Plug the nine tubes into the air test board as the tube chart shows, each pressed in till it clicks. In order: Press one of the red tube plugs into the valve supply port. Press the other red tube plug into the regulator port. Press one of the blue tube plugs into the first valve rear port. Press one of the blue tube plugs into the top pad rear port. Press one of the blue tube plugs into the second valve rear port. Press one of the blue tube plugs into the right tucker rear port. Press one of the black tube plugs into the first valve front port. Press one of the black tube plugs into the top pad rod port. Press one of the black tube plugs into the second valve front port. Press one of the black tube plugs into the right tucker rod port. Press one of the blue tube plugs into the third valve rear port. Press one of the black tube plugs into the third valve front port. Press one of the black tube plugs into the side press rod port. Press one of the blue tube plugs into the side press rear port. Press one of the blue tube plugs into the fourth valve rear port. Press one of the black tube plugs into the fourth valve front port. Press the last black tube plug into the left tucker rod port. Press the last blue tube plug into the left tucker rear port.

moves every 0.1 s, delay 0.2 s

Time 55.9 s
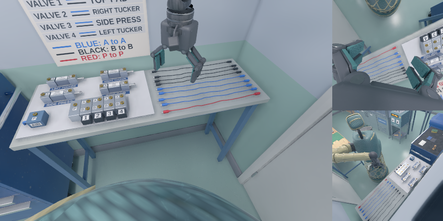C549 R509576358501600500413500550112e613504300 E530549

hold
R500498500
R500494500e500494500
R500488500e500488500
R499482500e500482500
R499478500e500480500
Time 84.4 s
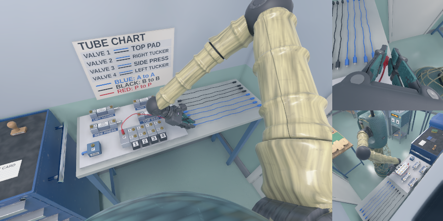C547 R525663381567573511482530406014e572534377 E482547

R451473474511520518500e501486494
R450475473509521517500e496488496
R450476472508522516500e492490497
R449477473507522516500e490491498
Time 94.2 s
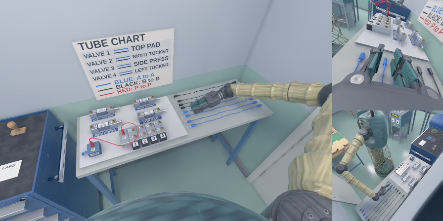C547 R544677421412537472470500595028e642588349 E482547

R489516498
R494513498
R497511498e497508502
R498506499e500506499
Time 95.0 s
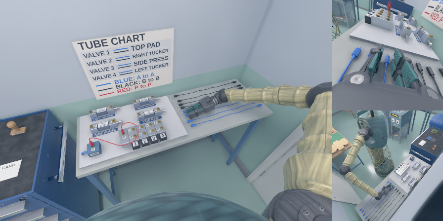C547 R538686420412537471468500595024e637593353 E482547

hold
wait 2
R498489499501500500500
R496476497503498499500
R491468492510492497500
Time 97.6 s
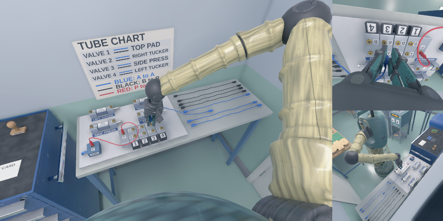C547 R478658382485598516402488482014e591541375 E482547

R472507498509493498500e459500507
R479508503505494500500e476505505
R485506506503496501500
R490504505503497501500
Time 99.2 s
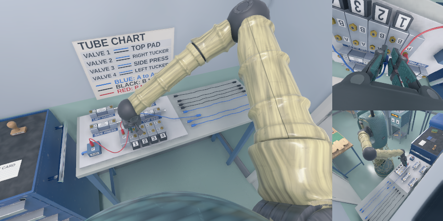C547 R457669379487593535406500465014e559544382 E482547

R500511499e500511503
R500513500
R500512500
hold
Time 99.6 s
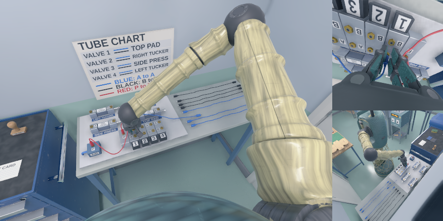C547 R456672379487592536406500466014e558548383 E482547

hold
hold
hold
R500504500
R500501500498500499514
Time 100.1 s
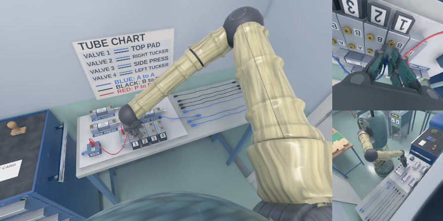C547 R456672379487592537406500466014e558548383 E482547

hold
hold
R500499499
R500497498
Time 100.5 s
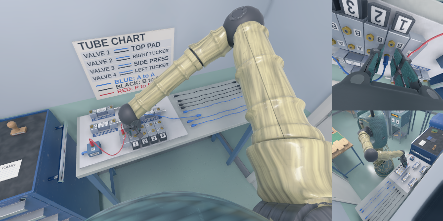C547 R457673379487593536406500466028e558548383 E482547

R502488493
R506476488
R513464483499499497500
R521459484497498493500e514464487
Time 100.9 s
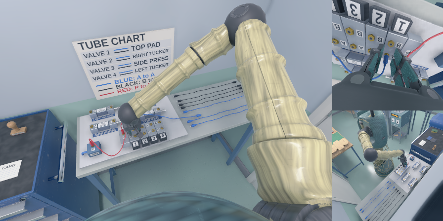C547 R457669377487593535406500466028e559546382 E482547

R531467495494497485500e513466487
R540479506491496478500e507472489
R544487513489495475500e502477491
R545489514489495474500e498483493
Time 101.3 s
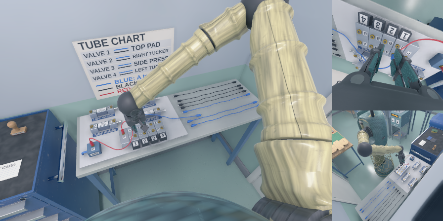C547 R471654374504596528409516461028e565529377 E482547

R545490515489494474500e495487495
R545492516489493474500e493493498
R545498520488491475500e491499501
R545505523487488476500e490504503
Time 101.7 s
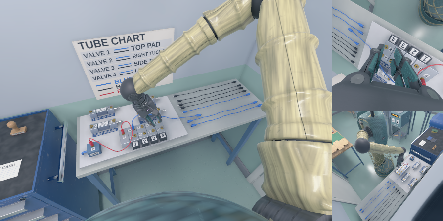C547 R488650380533593517421537450028e565524375 E482547

R544511527485485477500e489512506
R543517530483482478500e488517508
R541521532482480480500e487520509
R539524532482479480500e485522510
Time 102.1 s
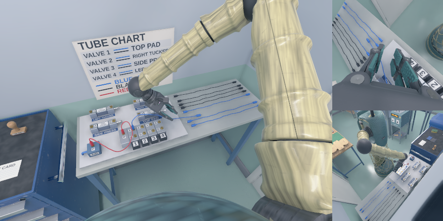C547 R509654392563577508453546425028e562528377 E482547

R538525532482479481500e484523509
R538525532481479481500e484525509
R537524531482480482500e485523508
R534522529484481484500e485519506
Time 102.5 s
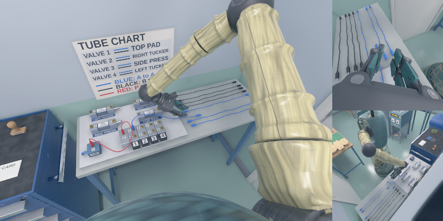C547 R526664406580559510490530405028e556538380 E482547

R528519524487484487500e488518505
R523515520489487489500e491515504
R517511516492490492500e493509502
R513508511494493494500e495509502
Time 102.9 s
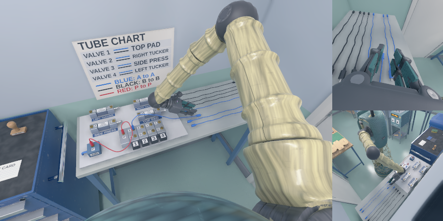C547 R539673416587545519517509402028e551546383 E482547

R509505507496495496500
R506504505498496498500
R503502503499498499500
hold
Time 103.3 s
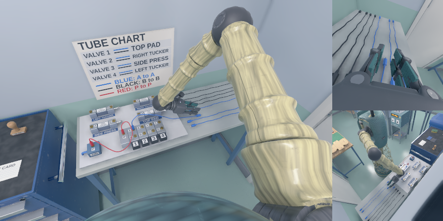C547 R543675420588541522524501403028e550548383 E482547

hold
hold
R499509500
R498517501
R499520501e495517503
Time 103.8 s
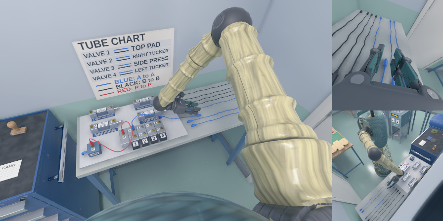C547 R544676420588541523525500403028e550548383 E482547

R500518501e497517503
R501514499e498512502
R501510499e499510502
R504505499
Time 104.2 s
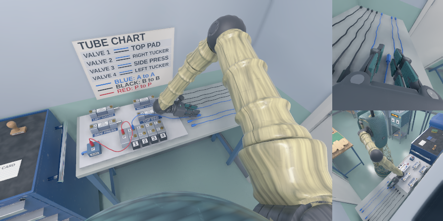C547 R544683421588541523525500403028e548555384 E482547

R508502498
R512503499
R513503502
R509504502
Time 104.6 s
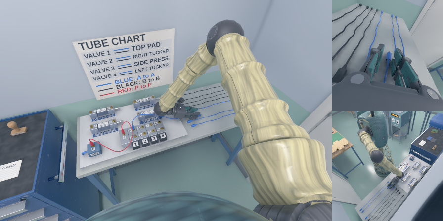C547 R545686421588541523525500403028e549557385 E482547

R505504501500500500472
hold
hold
hold
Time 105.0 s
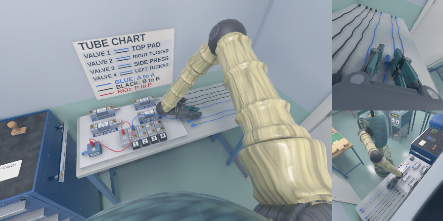C547 R548686421588541523525501403027e549556385 E482547

hold
hold
R501490501
R498476501500501502500e511479496
R487462500501504507500e518468493
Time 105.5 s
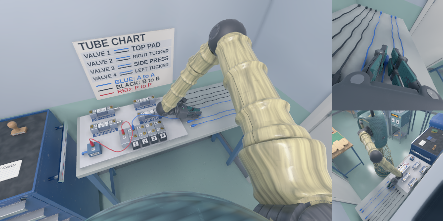C547 R548686421588540523525500403014e550555385 E482547

R476455498503507512500e521463491
R466452498504509516500e522461489
R461453498505510519500e524464488
R459454498505511520500e525469487
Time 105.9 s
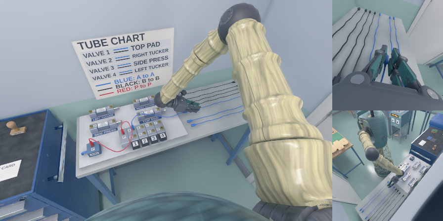C547 R541669421584551519518506402014e558540381 E482547

R459453499505511520500e526472487
R459452499505511521500e525475487
R458452499505511521500e524477487
R458453499504511521500e523481487
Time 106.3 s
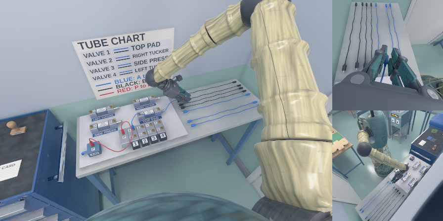C547 R523649420568573512500517401014e569527375 E482547

R458454499503509522500e522484488
R456456498502505523500e523488489
R455460498500501524500e524495492
R456469497498495524500e525503495
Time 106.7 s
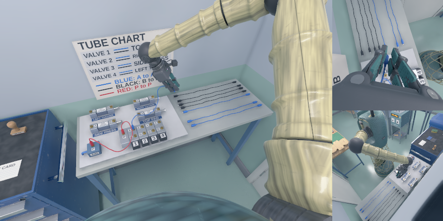C547 R505629420543590509480519404014e578519370 E482547

R460476498496490524500e525510498
R464485498495485523500e525518501
R468490498494482522500e524524503
R470494497494480521500e521528505
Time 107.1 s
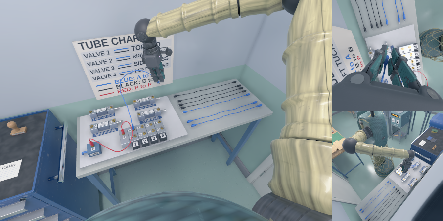C547 R487616419510599507485509402014e588523369 E482547

R471495497494479521500e518530506
R470499496494479521500e514534508
R471507496495480520500e509538510
R476527498496484516500e503541512
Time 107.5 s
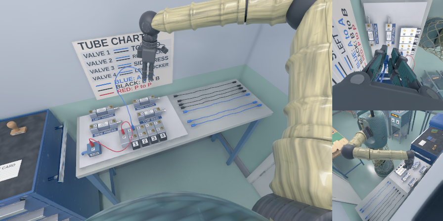C547 R475613418479598497514500401014e595535372 E482547

R483548499497489511500e499542512
R490561499498494506500e497537510
R496562499e496532508
R498559499e495528507
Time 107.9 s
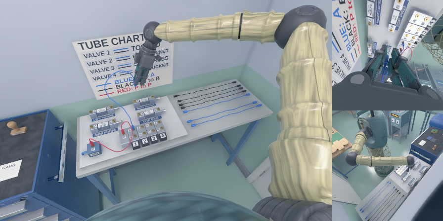C547 R466628417463592485534499406014e594551376 E482547

R498554499e494525506
R498545499e494522505
R499536499
R499526499
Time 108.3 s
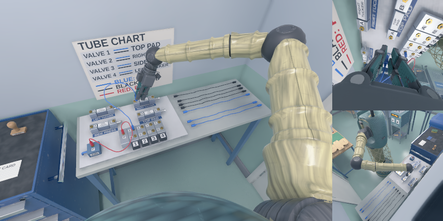C547 R465649416462591484535499406014e592560379 E482547

R500519499
R500513499
R500508500
R500504500
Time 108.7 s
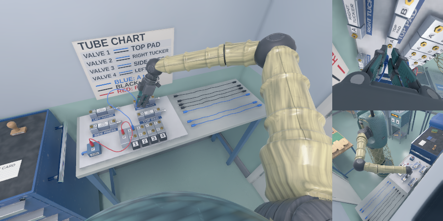C547 R465662416462591484535499406014e589566380 E482547

hold
R499500499
hold
hold
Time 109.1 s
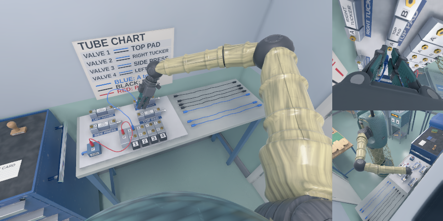C547 R465664416462591485535499406014e589567380 E482547

hold
R500507497
R501513494
R501515495
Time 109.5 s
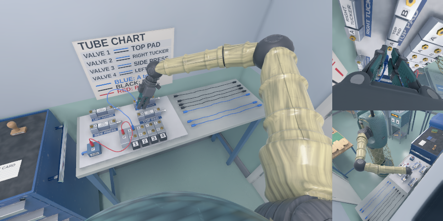C547 R465664416462591485535499406014e589567380 E482547

R501512497
R500511499e501507500
R499510500e501508500
R499512500
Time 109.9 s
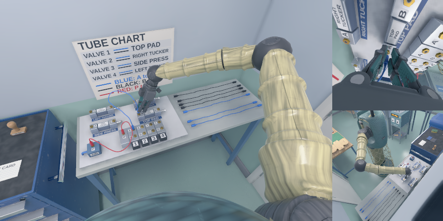C547 R465670414462591484535499406014e589569381 E482547

R499514500
R500513500
hold
R500509500501501498500
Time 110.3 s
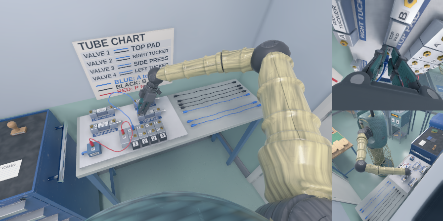C547 R465672415460590484535499406014e589572381 E482547

hold
hold
R500505500
R500501500500500498514
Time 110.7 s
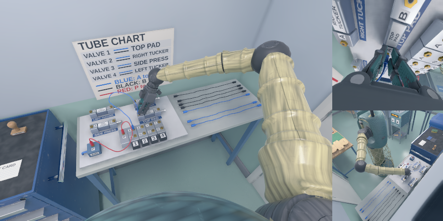C547 R465672415460590485535500406014e589572381 E482547

hold
R499500500
hold
R501497499
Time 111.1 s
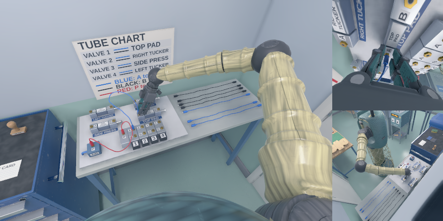C547 R465673414461591485535499406028e589571380 E482547

R506488502
R513475505
R519462508e523484491
R525454508500501500500e526482489
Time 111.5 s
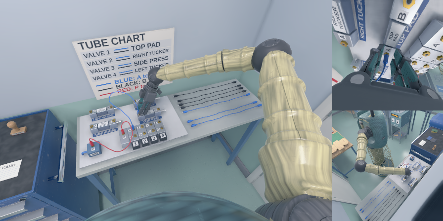C547 R466671415461591485535499406028e590569380 E482547

R534455509499508499500e534478484
R541461508498516498500e539478480
R547475506497525497500e542482477
R550488505496532496500
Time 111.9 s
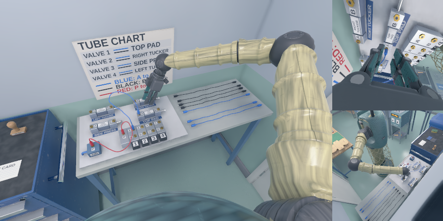C547 R477653419461591487530499405028e602561375 E482547

R551495504495535496500
R549496504495536496500e533486476
R545497505494536496500e529490478
R539497507492536498500e523494482
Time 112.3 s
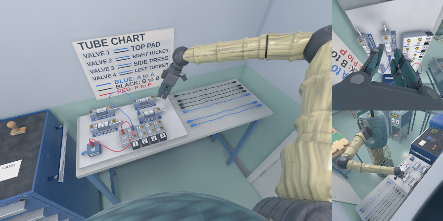C547 R498645421462592499486493401028e619553365 E482547

R528499510489535501500e515498488
R519501512487534504500e509501493
R511501513485533506500e505503497
R508501514484533507500e503504499
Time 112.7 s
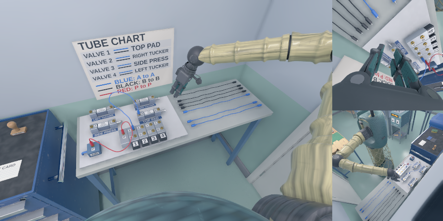C547 R515644424465593508437483424028e630551357 E482547

R507502513484533507500e502503499
R507502513485532507500e503503498
R506502513484532508500e504505498
R507504512483531508500e503506499
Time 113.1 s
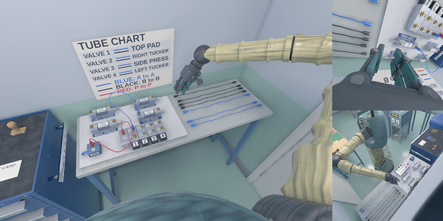C547 R520645431458591505411460476028e632552355 E482547

R509509510481530508500e504510499
R510512507479527509500
R512516504476524509500
R513519501475521510500
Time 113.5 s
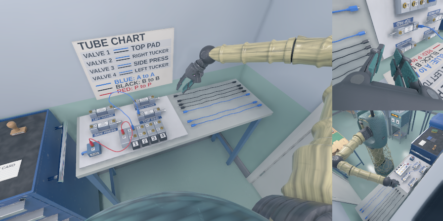C547 R524647435451587503416451523028e633555355 E482547

R513522498474517511500
R514524495474514511500
R514526493474511512500
R513526492474509512500e500533502
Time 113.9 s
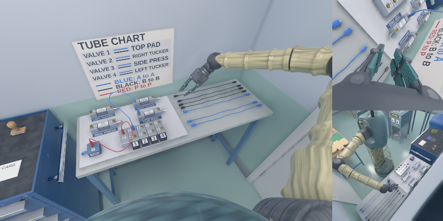C547 R529656436437577490437458565028e634563355 E482547

R513525492476508512500
R512523493478507511500
R510519493481506509500
R507516494485505507500
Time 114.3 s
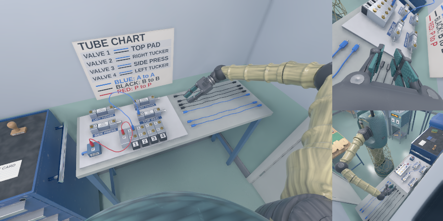C547 R536668433423558474455479586028e634577356 E482547

R505512496489504505500
R504508497492503504500
R503505498495502503500
R502504498497501502500
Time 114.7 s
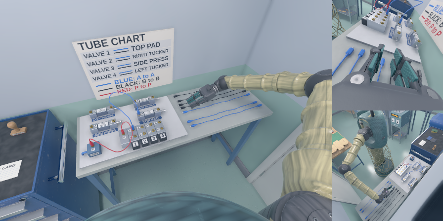C547 R539675430415542468463496593028e632585357 E482547

hold
hold
hold
hold
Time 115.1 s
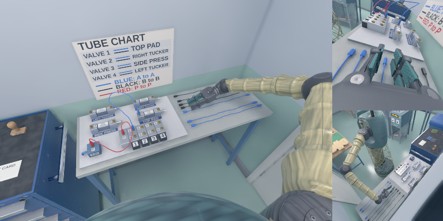C547 R540677430413537468465500594028e632587358 E482547

hold
hold
R498499499
hold
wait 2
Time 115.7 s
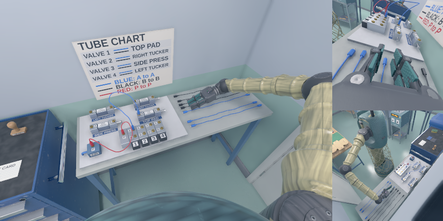C547 R540677430413538468465500594028e632587358 E482547

R493508499500501500500
R486517497
R485519496499501500500
R489517498
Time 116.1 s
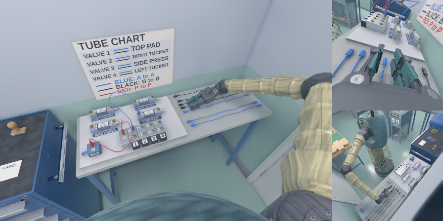C547 R537680429413537468466500594028e630589359 E482547

R494514499e496509501
R496511498
R498506499
hold
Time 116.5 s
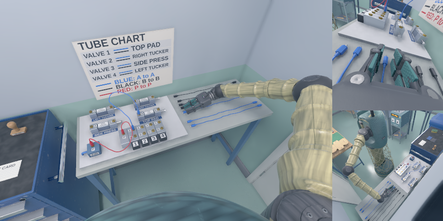C547 R534686429413537469466500594028e628592360 E482547

R499502499
R499502499501500499490
R499502499501500500490
R499502500500501500473
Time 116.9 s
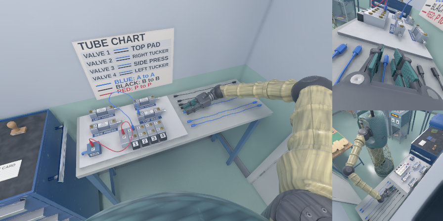C547 R534687429413537469466500594028e628593361 E482547

hold
hold
hold
hold
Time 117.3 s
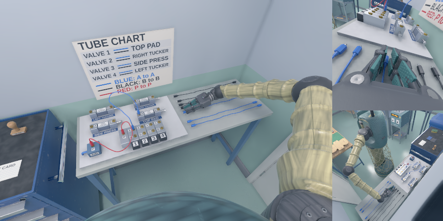C547 R534687429412537469467500594014e628593361 E482547

hold
R499488499502499499500
R498475497504497499500
R495469491511492499500
R493470484519486498500
R491474481524482497500e511480493
